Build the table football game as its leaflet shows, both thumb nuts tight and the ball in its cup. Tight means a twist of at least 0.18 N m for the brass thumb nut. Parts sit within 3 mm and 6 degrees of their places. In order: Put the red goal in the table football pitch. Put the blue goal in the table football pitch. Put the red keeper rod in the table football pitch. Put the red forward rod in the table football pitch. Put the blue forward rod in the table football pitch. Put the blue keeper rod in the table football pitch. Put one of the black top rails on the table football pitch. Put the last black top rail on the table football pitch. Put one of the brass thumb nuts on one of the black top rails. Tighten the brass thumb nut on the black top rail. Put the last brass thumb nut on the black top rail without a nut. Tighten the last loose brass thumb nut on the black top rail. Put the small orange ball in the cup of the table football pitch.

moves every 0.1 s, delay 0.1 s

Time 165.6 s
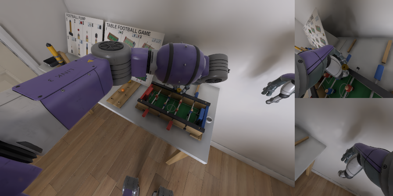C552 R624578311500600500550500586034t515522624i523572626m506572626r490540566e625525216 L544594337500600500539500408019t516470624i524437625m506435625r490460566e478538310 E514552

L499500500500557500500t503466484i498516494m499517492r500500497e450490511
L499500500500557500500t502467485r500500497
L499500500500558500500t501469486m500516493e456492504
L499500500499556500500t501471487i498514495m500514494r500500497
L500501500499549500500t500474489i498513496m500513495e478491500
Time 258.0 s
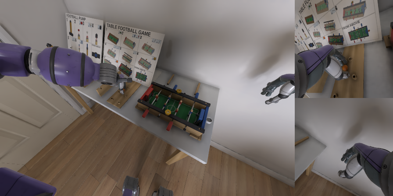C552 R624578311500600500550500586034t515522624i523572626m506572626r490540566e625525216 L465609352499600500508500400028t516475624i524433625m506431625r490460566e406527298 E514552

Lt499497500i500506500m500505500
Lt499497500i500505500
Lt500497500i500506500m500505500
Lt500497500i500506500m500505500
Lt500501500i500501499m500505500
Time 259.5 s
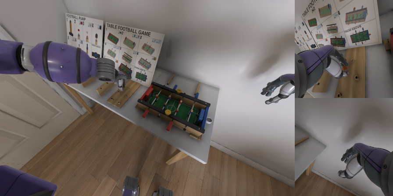C552 R624578311500600500550500586034t515522624i523572626m506572626r490540566e625525216 L465604352499600500508500400013t515469624i524443625m506440624r490460560e404525297 E514552

L500499500r500499497
hold
Lt501490497i499505498
L499492500r500499499
L499478500e496490496
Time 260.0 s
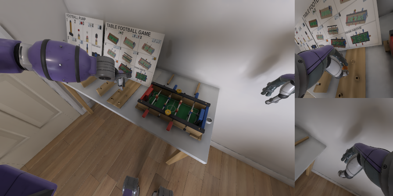C552 R624578311500600500550500586034t515522624i523572626m506572626r490540566e625525216 L466602352499600500508500400012t515469624i524443625m506440625r490458556e404525297 E514552

Re500500500 L503466498500501500500m500505498e496484495
L510459494500502500500i498506498e498482496
L523468487500506500500t501490497e505486502
L538483480500509500500e516490511
L548497476500511500500e525493518
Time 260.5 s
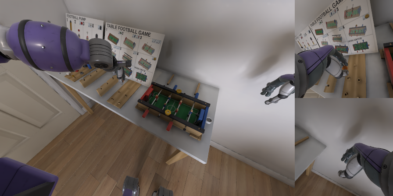C552 R624579312500600500550500586034t515522624i523572626m506572626r490540566e625525216 L470587349500600500504500400012t515469624i524443625m506440625r490457556e403518296 E514552

L552500475500512500500e530494520
L552500476499512500500e533494520
L550500477499512500500e536496519
L549501478500512500500e538498518
L547503479500511500500e536501516
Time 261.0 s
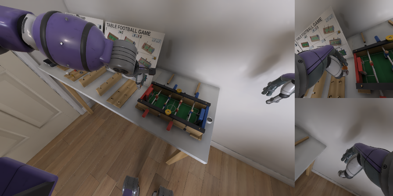C552 R624578311500600500550500586034t515522624i523572626m506572626r490540566e625525216 L496585336499600500483500401012t515469624i524443625m506440625r490457556e419514305 E514552

L547504478500511499500e538500513
Re500504500 L547502476500512499500e539499511
L547500474500512500500e541499509
L550498474500512499500e544498507
L549502474499512500500
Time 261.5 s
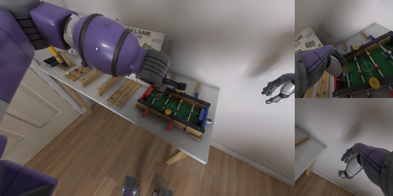C552 R624577312500600500550500586034t515522624i523572626m506572626r490540566e625525216 L521586324499600501463500407012t515469624i524443625m506440625r490457556e440514312 E514552

L550499474500512500500
L550499474500512500500e544502500
L550499476500511499500e544502497
L550499478500511499500e544503494
L548501479500512499500e541504493
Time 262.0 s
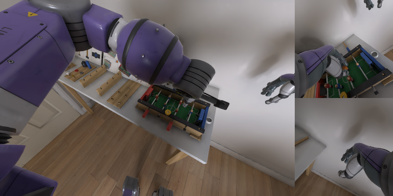C552 R624578312500600500550500586034t515522624i523572626m506572626r490540566e625525216 L547587311499600500444500417012t515469624i524443625m506440625r490457556e464515313 E514552

L549502479500512499500
L546505480500511499500e535517491
L535512484500509500500e526534494
L519521491e511542498
L507525497500502499500t500490498i499505499e501540500
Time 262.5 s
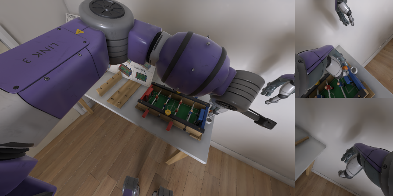C552 R624578312500600500550500586034t515522624i523572626m506572626r490540566e625525216 L570589300499600500429499430012t515468624i524443625m506440625r490457556e483523308 E514552

L501521499e496534500
L499515499e498524499
Le500510499
hold
hold
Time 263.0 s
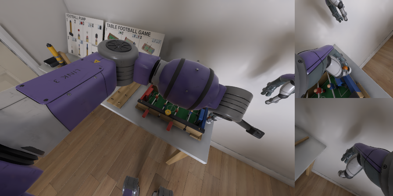C552 R624578312500600500550500586034t515522624i523572626m506572626r490540566e625525216 L572598299500600500428500431012t514468624i524443626m506440625r490457556e484537308 E514552

hold
L500502500e500506499
L501505499e499511499
L500506499500499500500e498512499
L499506500e498512499
R500500500 L500500500500500500500e500498500
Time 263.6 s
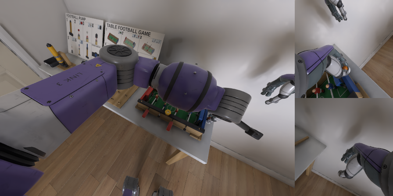C552 R624578311500600500550500586034t515522624i523572626m506572626r490540566e625525216 L572599299500600500428500431012t514469624i524443626m506440625r490457556e483541307 E514552

Le500494501
hold
hold
hold
hold
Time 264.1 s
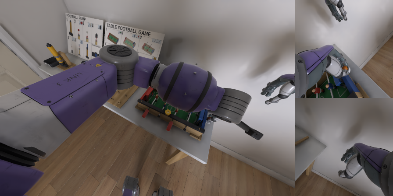C552 R624578311500600500550500586034t515522624i523572626m506572626r490540566e625525216 L572599299500600500428500431012t514469624i524443626m506440625r490457556e484540308 E514552

Lt501492498i500503499m500504499
Lt500497499i500501499m500501499
Lt500501500i500499500m500499500
Lt500501500i499499500m500498500
Lt500502500i499498500m500498500
Lt500502500i500497500m500497500
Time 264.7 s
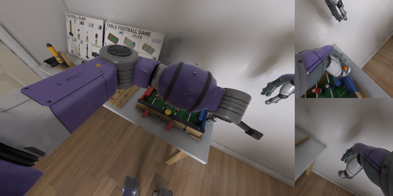C552 R624578311500600500550500586034t515522624i523572626m506572626r490540566e625525216 L572599299500600500428500431015t514470625i524442626m506439625r490457556e484540308 E514552

Lt500505500i500493500m500494500r500501502
Lt501505500i500490500m500494500r500501505
Lt501503500i500493500m500496500r500501505
Lr500501505
L500499500r500501505
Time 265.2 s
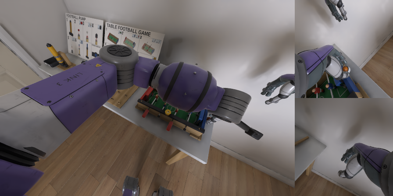C552 R624578311500600500550500586034t515522624i523572626m506572626r490540566e625525216 L572599299500600500428500431028t514475625i523432626m506432625r490458560e483540308 E514552

L500492500r500501505e498504500
L499482500t500499500e498505500
L498470501
L495461502t500501500i500498500m500498501
L483459506500499500500
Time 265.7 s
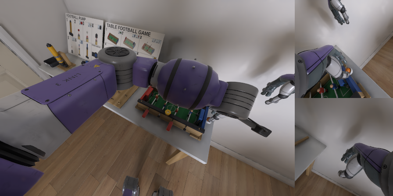C552 R624578311500600500550500586034t515522624i523572626m506572626r490540566e625525216 L572592299500600500428500431028t515475625i523432626m506432625r490460566e482540308 E514552

L469463510t500502500i500498500m500498500
L456475515t500503500i500498500m500498500e457484513
L450486518500499501500
L446491520499498501500t500504500i500496500m500497500
L445492520499498500500t501502500i500498500m500498500
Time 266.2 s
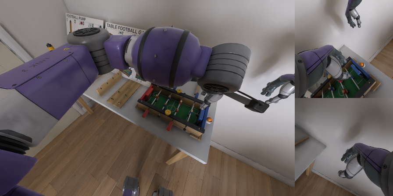C552 R624578312500600500550500586034t515522624i523572626m506572626r490540566e625525216 L555577305500600501429501430034t514478625i523429626m506429626r490460566e466532314 E514552

L445492520500498500500t501504500i500496500m500496500e442495499
L448493519t500501500i500499500m500498500e444493495
L448492520500498501500t500504500i500496500m500496500e443493491
L449491518t500502500i500499500m500498500
L452492517499499501500t500505500i500495500m500496500
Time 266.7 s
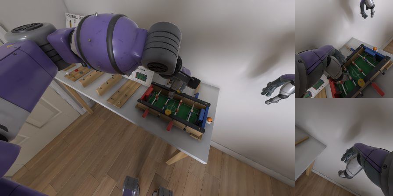C552 R624578311500600500550501586034t515522624i523572626m506572626r490540566e625525216 L527572315501600501431501427042t515481625i523425626m506425626r490460566e435530312 E514552

L456495516499499501500t500502500i500498500m500499500
L467498512t500503500i500496500m500497500
L478498508500499500500
L489499504
L496500502
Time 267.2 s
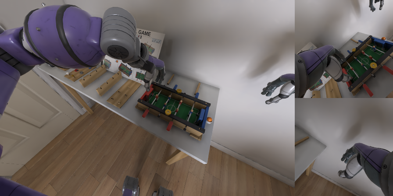C552 R624578311500600500550500586034t515522624i523572626m506572626r490540566e625525216 L508569322500600500432500426050t515486625i524420626m506420626r490460566e415529305 E514552

hold
hold
hold
hold
hold
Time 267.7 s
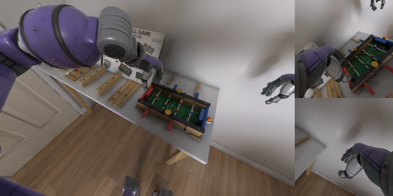C552 R624578311500600500550500586034t515522624i523572626m506572626r490540566e625525216 L506569323500600500433500426051t515486625i524419626m506420626r490460566e414529304 E514552

hold
hold
hold
hold
hold
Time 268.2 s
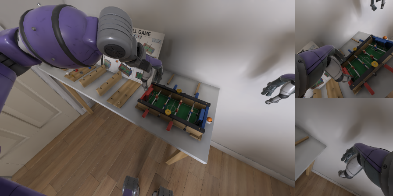C552 R624578311500600500550500586034t515522624i523572626m506572626r490540566e625525216 L506569323500600500433500426051t515486625i524419626m506420626r490460566e414529304 E514552

done
